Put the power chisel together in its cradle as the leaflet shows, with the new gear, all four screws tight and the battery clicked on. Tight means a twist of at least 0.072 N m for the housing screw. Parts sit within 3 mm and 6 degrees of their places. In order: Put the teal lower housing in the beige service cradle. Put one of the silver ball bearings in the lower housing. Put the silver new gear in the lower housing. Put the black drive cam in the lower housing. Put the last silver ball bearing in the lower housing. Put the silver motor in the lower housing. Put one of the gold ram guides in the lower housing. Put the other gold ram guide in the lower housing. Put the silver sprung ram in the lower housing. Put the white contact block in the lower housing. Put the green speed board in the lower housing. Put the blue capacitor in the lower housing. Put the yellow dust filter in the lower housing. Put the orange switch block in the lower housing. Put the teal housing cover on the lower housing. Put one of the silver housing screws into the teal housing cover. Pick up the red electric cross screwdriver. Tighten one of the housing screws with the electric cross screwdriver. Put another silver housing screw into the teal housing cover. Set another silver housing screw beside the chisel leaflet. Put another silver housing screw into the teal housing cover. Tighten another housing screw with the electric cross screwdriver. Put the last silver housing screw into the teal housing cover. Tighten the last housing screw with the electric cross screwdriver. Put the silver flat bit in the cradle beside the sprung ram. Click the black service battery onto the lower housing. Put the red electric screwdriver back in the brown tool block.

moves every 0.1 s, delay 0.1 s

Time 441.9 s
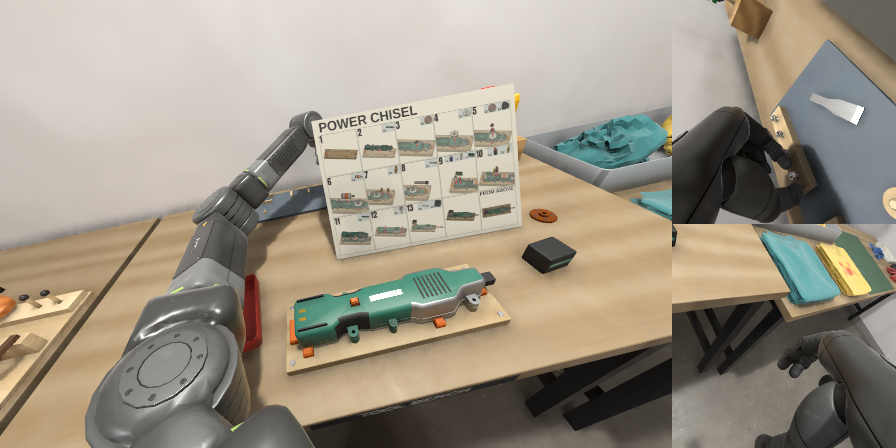C539 R598561230500600500572500570068t515505624i524588625m506588625r490540566l479539559e607546146 L496589419495594533402501482007t515470625i515438625m506456574r490460566l479461560e433562340 E549531

L497507500
hold
hold
hold
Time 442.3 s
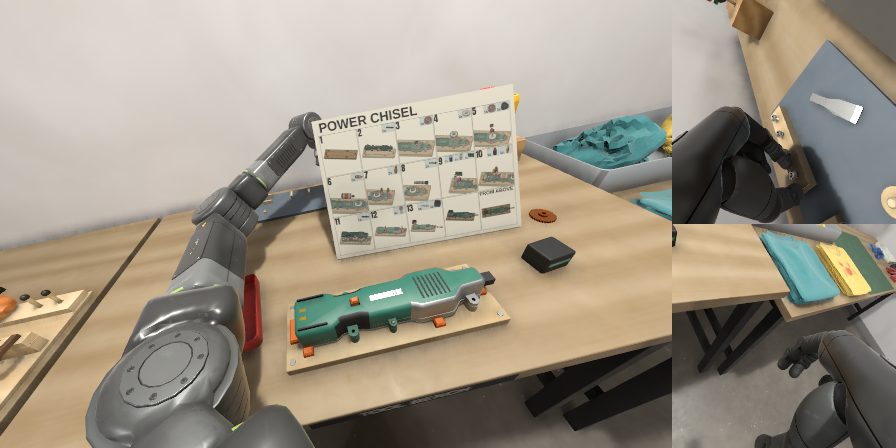C539 R598561230500600501572499570068t515505624i524588625m506588625r490540566l479539559e607546146 L496589419496594534402502482008t515470625i515438626m506456574r490460566l479461560e433562341 E549531

L499502501
L499498501499499502500i500498500
L499496501499496501500
L499495500500492501500
L500494499501488500500i500501500
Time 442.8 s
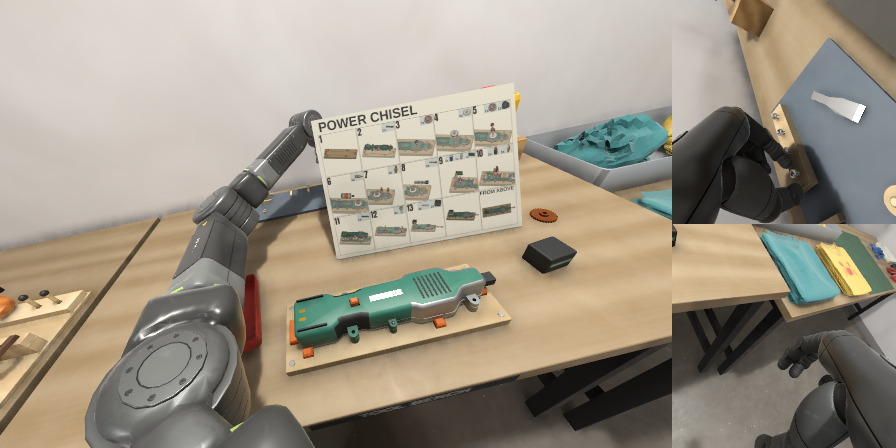C539 R598561229500600500572500570068t515505624i524588625m506588625r490540566l479539559e607545145 L495588419492594532403500476008t515470625i515436626m506456574r490460566l479461560e433562340 E549531

L501494498501485500500
L501495498500484500500
L501497499500484500500
L501498500500483500500
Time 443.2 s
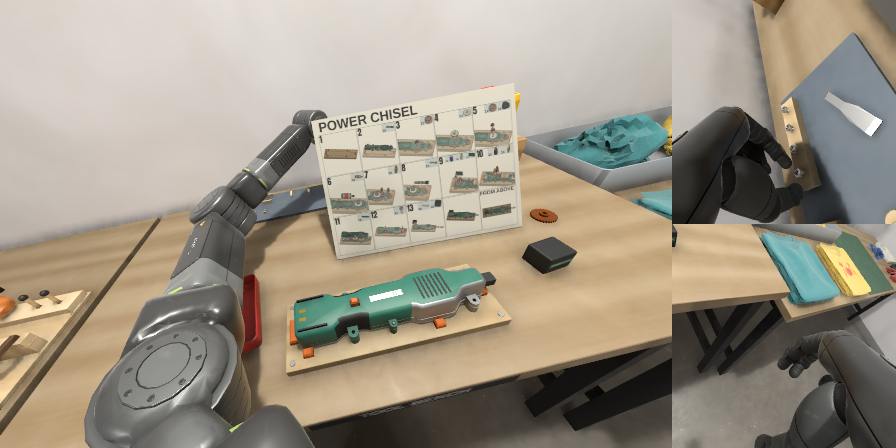C539 R598560229500600500572499570068t515505624i524588625m506588625r490540566l479539559e607545146 L495587419486594530409500458008t515470625i515437626m506456574r490460566l479461560e432561340 E549531

L501499499500484500500
L501500499500485500500
L500501499500487500500
L500503499500492500500
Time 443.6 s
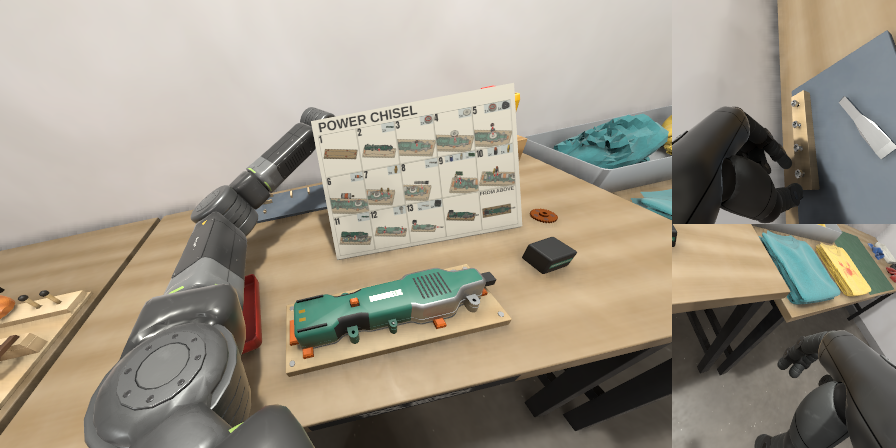C539 R598561229500600500572500570068t515505624i524588625m506588625r490540566l479539559e607545146 L496587419480594526421500439008t515470625i515437626m506456574r490460566l479461560e433562340 E549531

L500504498
L499504498
L499502499
hold
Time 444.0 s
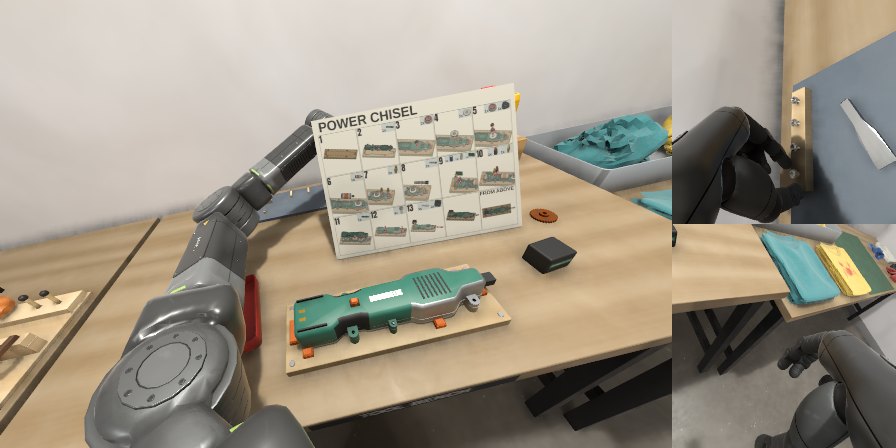C539 R598561229500600500572500570068t515505624i524588625m506588625r490540566l479539559e607545146 L496588419479594526424501435008t515470625i515437626m506456574r490460566l479461560e433562340 E549531

L499502500500500501500
Li500500499
Li500500499
L499502499
